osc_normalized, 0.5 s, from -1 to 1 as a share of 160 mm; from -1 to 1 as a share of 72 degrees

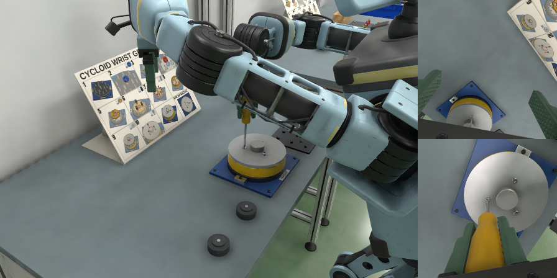R 420 40 187, 1 -1 -100, -80 -60 0, 27. L 617 188 302, 0 0 -100, 60 -80 0, 110. Base. Camera 12 855 688, 46 -70 -54, -84 -54 0

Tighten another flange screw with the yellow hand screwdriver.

[0.004, -0.002, -0.001, 0.001, -0.001, -0.416, 0.99, 0.000, 0.000, 0.000, 0.000, 0.000, 0.000, -0.99, 0.000, 0.000, 0.000]
